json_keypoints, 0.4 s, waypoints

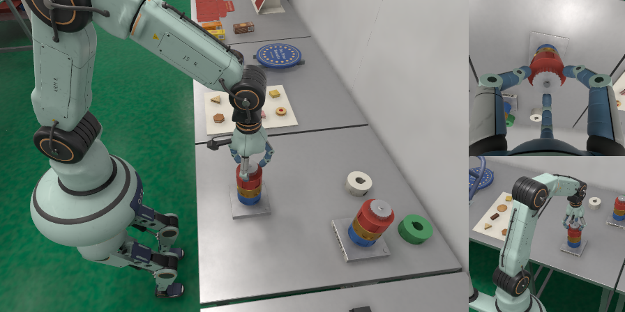R 437 -103 181, 0 0 -100, 35 94 0, 59, tips 0 -37 146, 33 19 147, -32 19 146. Base. Camera 365 -561 760, 5 65 -76, 99 -12 -4
{"arm": {"points": [436.6, -102.8, 301.1, 423.4, -139.8, 181.1, 451.0, -65.9, 181.2], "thumb": [0.0, -37.2, 146.4], "index": [32.5, 18.9, 146.6], "middle": [-32.4, 18.8, 146.5]}, "base": [0.0, 0.0, 0.000]}

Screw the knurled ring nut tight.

{"arm": {"points": [437.7, -102.9, 300.1, 458.7, -132.5, 180.0, 416.7, -72.3, 180.2], "thumb": [0.0, -33.2, 146.4], "index": [28.5, 15.9, 146.6], "middle": [-28.4, 16.8, 146.5]}, "base": [-0.5, -0.1, 0.000]}
